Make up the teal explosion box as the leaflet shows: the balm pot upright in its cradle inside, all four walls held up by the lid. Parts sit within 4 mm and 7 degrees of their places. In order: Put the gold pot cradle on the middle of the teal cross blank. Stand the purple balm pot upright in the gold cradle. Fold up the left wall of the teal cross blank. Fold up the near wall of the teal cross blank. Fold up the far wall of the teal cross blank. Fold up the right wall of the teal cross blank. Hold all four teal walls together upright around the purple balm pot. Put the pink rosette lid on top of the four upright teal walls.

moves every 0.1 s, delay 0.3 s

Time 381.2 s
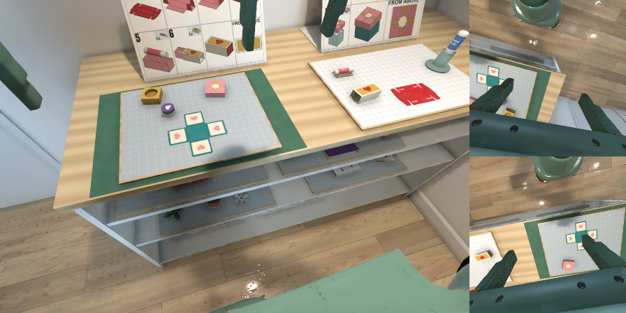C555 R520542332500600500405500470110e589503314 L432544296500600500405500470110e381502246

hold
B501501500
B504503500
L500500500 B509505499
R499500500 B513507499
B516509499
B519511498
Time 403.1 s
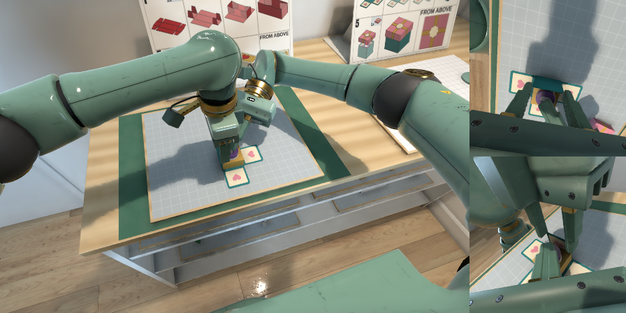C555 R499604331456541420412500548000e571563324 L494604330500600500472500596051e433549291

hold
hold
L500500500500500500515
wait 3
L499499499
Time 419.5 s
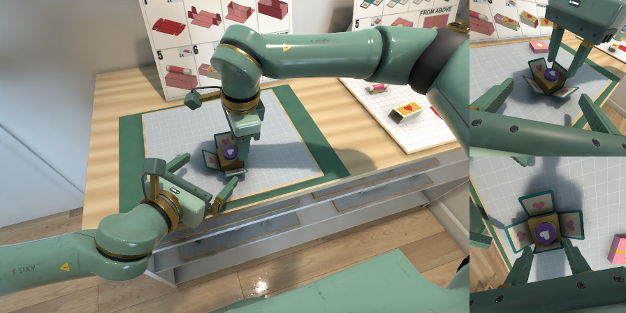C555 R504604332500600500474500596052e576547326 L489603317547538580586500450110e393582254

L509514515
L512508520
L514503522
L513500521
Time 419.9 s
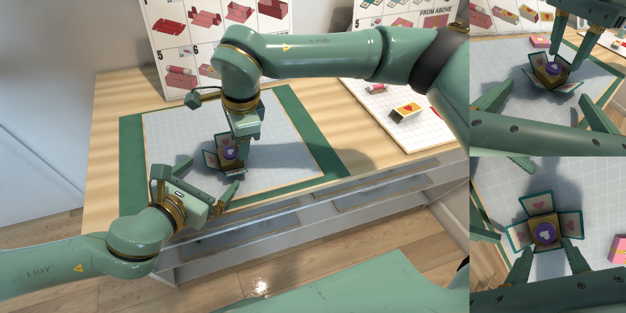C555 R504604332500600500474500596052e576547326 L490610320547538580586500450110e397585255

L511500520
L510500518
L511500515
L509500508
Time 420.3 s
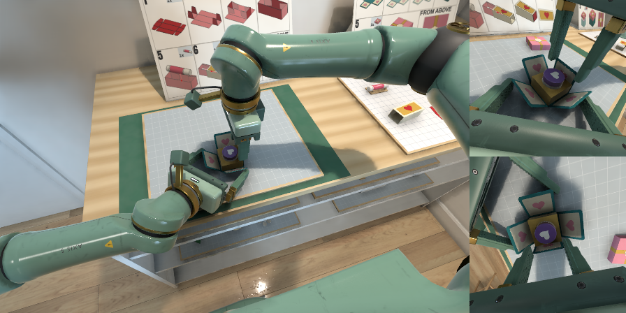C555 R504604332500600500474500596052e576547326 L496612329547538580586500450110e403585261

L507501501
L505501498
hold
hold
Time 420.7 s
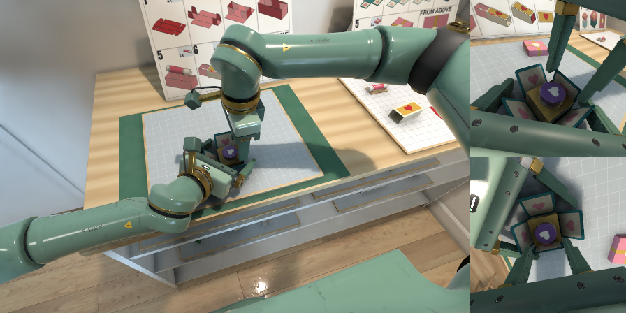C555 R504604332501600500474500596052e576547326 L500612335546538580587500450110e407585265

L501500499500500500490
L501500499500500500483
L500500499
hold
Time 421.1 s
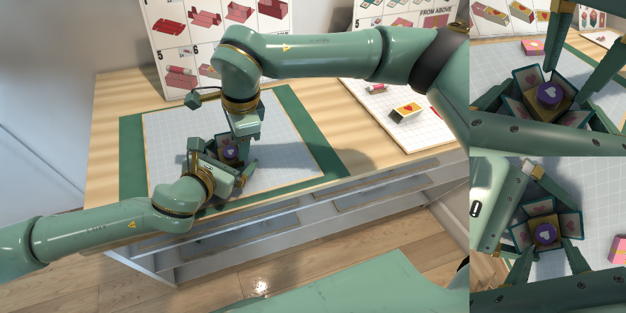C555 R504604332500600500473500596052e576547326 L501612334547538580586500450110e408585265

hold
hold
R500500500500500500514
R500500500500500500508
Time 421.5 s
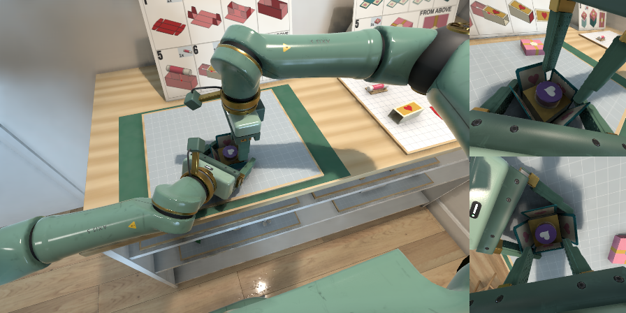C555 R504604332500600500474500596052e576547326 L501612334547538580586500450093e408585265

hold
hold
R500493502500501501500
R500482506500502502500
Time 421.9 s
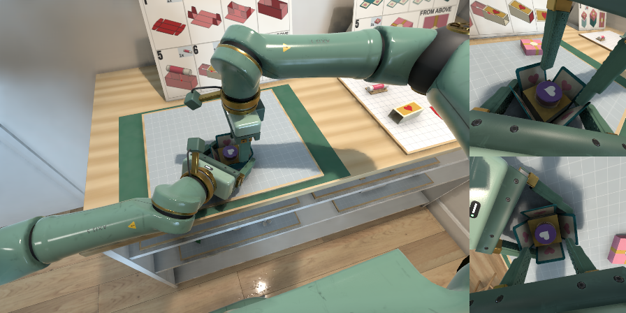C555 R504604332500600500474500596060e576547326 L501612334547538580586500450093e408585265

R501477516500504503500e505493500
R503481530499506504500
R504491540498507506523
R504500545499508507500
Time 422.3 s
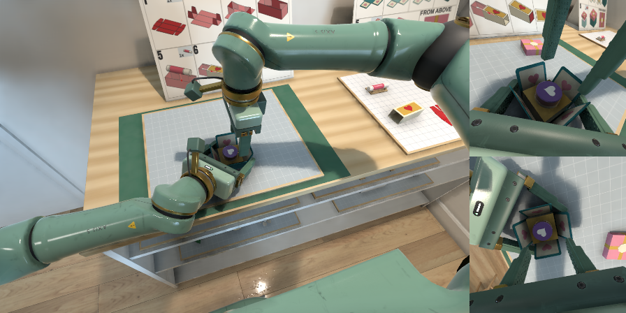C555 R504600334498600500476500597060e577546326 L501612334547538580586500450093e408585265

R503508546500508506500 L501500499500500500490
R503512546500508506500 L500500499500500500490
R503516545500508507500 L500500499500500500490
R504521542500508506500 L500500500500500500490
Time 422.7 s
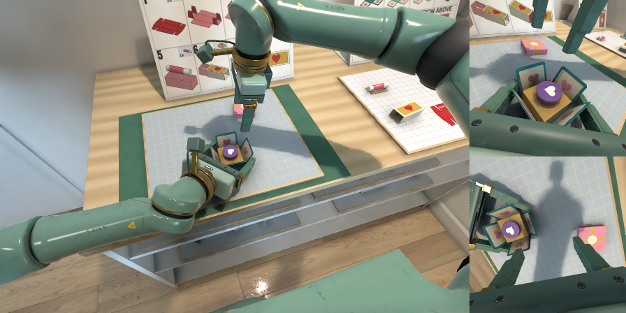C555 R506597354489599498488501599083e578546326 L501612334547538580586500450090e408585265

R504521533501506504500 L501499500500500500490
R502517519 L500499500
R501511509
hold
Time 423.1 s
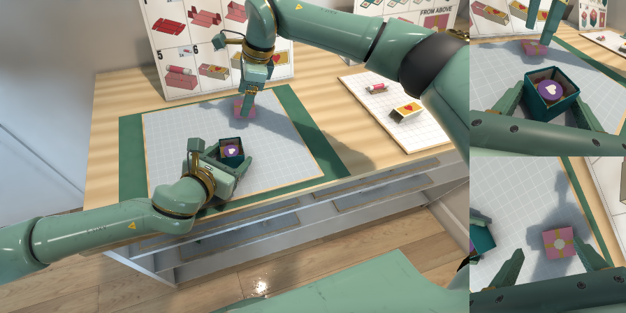C555 R508605372481598499499501600083e574551326 L501612334546538580586500450075e408585265

hold
hold
R500506498
R501511497
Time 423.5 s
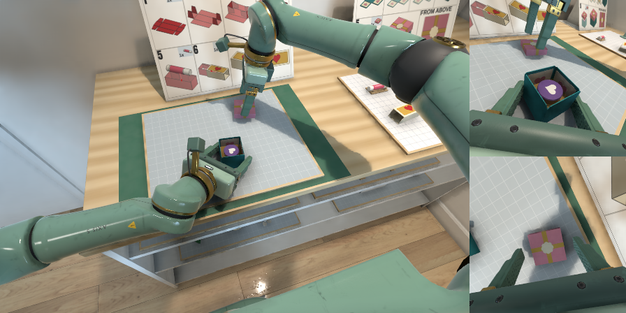C555 R508608374480598500499500600083e573552326 L501612334547538580586500450074e408585265

R501511498
R501508499
R500505499
R500502499
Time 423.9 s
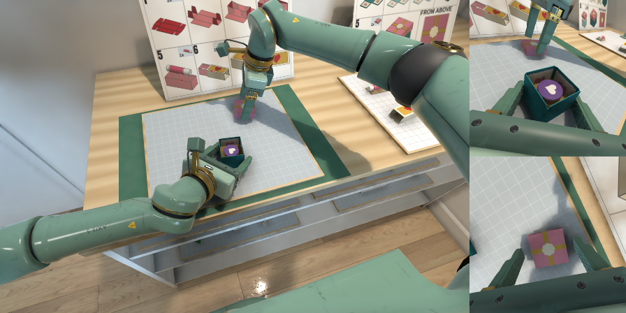C555 R508611373480598500499500600083e573553326 L501612334546538580586500450074e408585265

hold
hold
R500499499500500501472
hold
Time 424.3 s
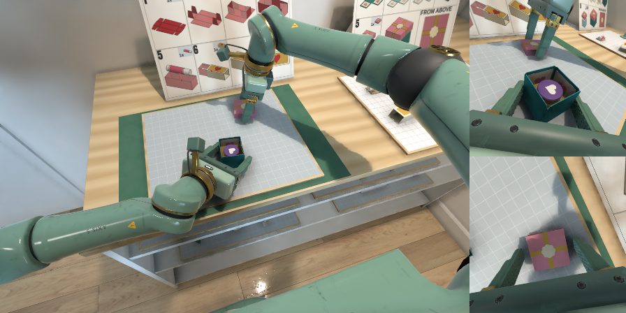C555 R508613373480598500499500600083e573555325 L501612334546538580586500450074e408585265

hold
hold
hold
R500500500500500500495
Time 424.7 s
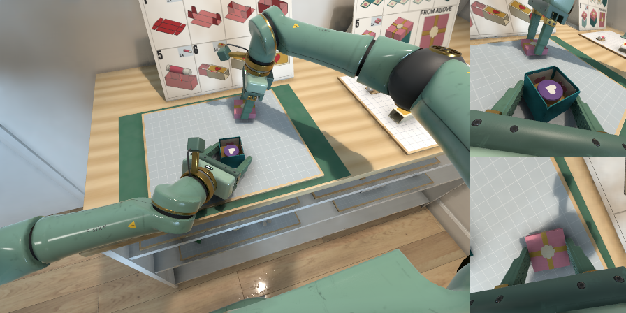C555 R508614373479598500499500600058e574555325 L501612334546538580586500450074e408585265

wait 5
R501498499
hold
hold
hold
R498490490500499500500
R495481480500498500500
R493475471500497500500
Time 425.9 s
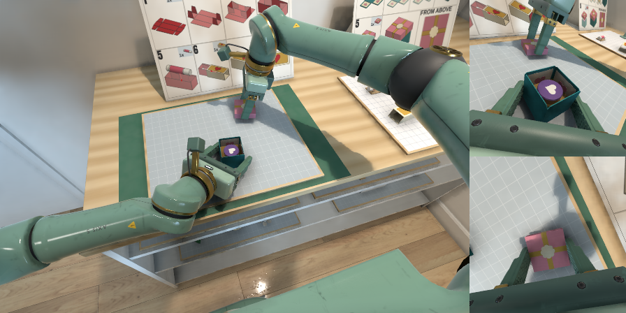C555 R508613373479598500499500600058e574555325 L501612334546538580586500450074e408585265

R492474464499496500500
R491475458499495500500
R491478455499495499500e508496499
R491480454499496499500
